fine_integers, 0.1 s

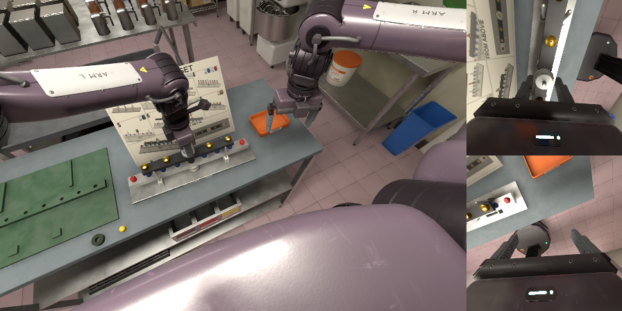R 419 -332 1022, -1 0 -100, -26 -97 0, 110. L 518 -33 938, 0 0 -100, -100 -8 1, 46. Base. Camera 120 -30 1478, 49 -21 -85, -39 -92 0
41888,-33185,102235,31143,-4061,-97,11000,51804,-3267,93774,23089,-21218,-22,4565,0,0,0

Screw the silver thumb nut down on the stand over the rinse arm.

41863,-33201,102251,31145,-4062,-93,11000,51803,-3280,93790,27483,-15288,-54,4565,3,-2,1
